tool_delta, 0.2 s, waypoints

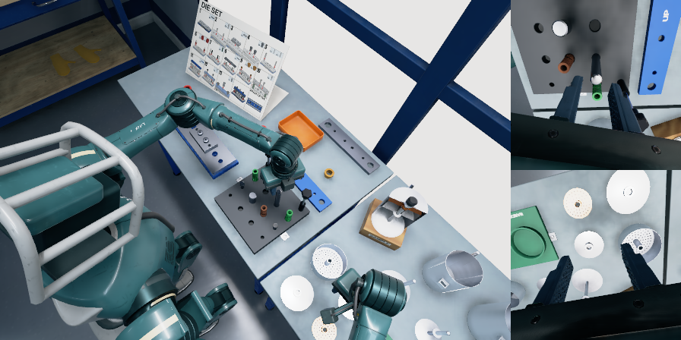R 218 752 59, 0 100 0, -60 0 80, 62. L 76 801 371, 0 100 0, 93 0 36, 33. Base. Camera 1808, 0 88 48, 100 -1 0

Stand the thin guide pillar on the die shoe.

R500500500 L501500520 B500500500
